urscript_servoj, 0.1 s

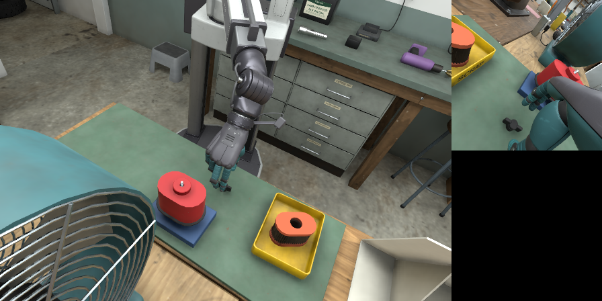R joints -21 82 65 -24 -52 44, 664 186 65, 0 0 -100, 98 -21 0, 58, tips 15 9 122, 24 82 123, 6 83 123, -9 32 78, -18 32 70. Torso joints 706. Camera 1111 240 610, -70 -10 -71, -28 95 13
servoj([-0.3659, 1.4233, 0.065, -0.4270, -0.9068, 0.7599])
rq_move(96)
set_thumb([0.015, 0.009, 0.122])
set_index([0.024, 0.082, 0.123])
set_middle([0.006, 0.083, 0.123])
set_ring([-0.009, 0.032, 0.078])
set_little([-0.018, 0.032, 0.070])
set_torso([0.706])

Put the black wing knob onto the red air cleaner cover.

servoj([-0.3662, 1.4069, 0.066, -0.4329, -0.8916, 0.7690])
rq_move(133)
set_thumb([0.015, 0.016, 0.122])
set_index([0.024, 0.074, 0.123])
set_middle([0.006, 0.074, 0.123])
set_ring([-0.009, 0.031, 0.077])
